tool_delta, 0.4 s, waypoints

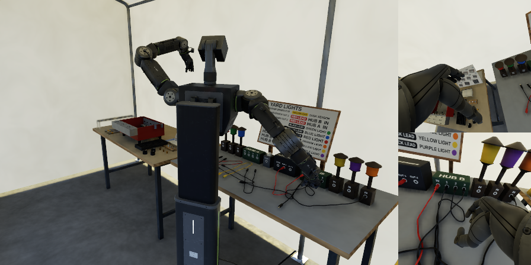R 572 674 1289, -23 87 44, 93 6 37, 15, tips 14 20 91, 14 59 92, 5 37 62, -8 34 55, -18 33 50. L -66 105 1854, 0 100 0, -38 0 -93, 81, tips 13 10 103, 18 -89 104, 3 -90 105, -11 -90 102, -24 -88 86. Base. Camera 1570, 0 28 96, 100 0 0

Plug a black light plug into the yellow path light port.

R492472495525499445501t500500500i500500500m500500500r500500500l500500500 L500500500 B500500500
